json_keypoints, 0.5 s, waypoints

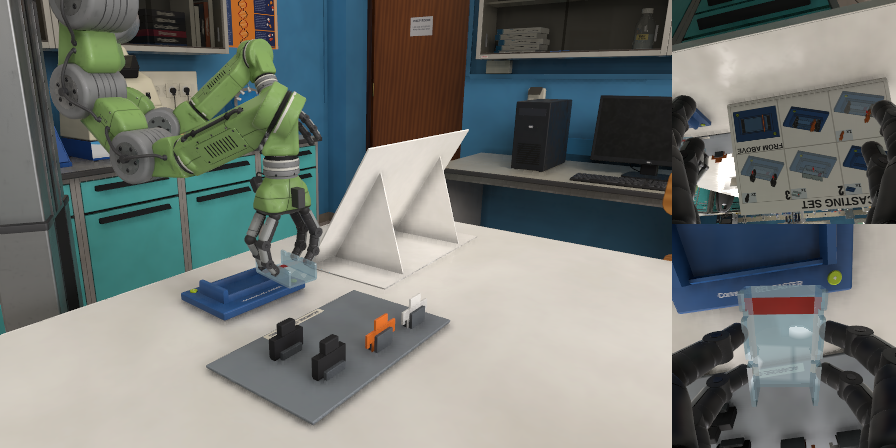R 359 -460 986, 1 0 -100, 92 40 1, 52, tips 18 -34 146, 18 34 146, -18 34 146, -18 -34 146. L 484 18 1129, 24 -48 -85, 93 35 7, 126, tips 18 74 147, 18 -74 147, -18 -74 147, -18 74 147. Base. Camera 179 -1302 1297, 30 91 -28, 95 -31 0
{"right": {"points": [357.8, -460.0, 1106.2, 325.9, -474.1, 985.9, 392.0, -445.5, 986.6], "thumb": [18.4, -33.8, 146.1], "index": [18.4, 34.2, 146.2], "middle": [-18.4, 33.9, 146.0], "ring": [-18.4, -34.2, 146.1]}, "left": {"points": [455.2, 74.9, 1230.2, 552.1, 43.4, 1133.4, 415.6, -8.0, 1123.9], "thumb": [18.4, 74.0, 146.6], "index": [18.4, -74.1, 146.5], "middle": [-18.4, -74.1, 146.5], "ring": [-18.4, 74.1, 146.5]}, "base": [0.0, 0.0, 0.000]}

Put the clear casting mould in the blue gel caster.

{"right": {"points": [334.5, -430.3, 1103.7, 306.6, -425.5, 983.7, 362.8, -435.3, 983.8], "thumb": [18.4, -16.2, 141.5], "index": [18.4, 8.5, 139.4], "middle": [-18.4, 9.2, 139.3], "ring": [-18.4, -8.4, 139.1]}, "left": {"points": [455.2, 74.8, 1230.2, 552.0, 43.2, 1133.5, 415.6, -8.2, 1123.9]}}
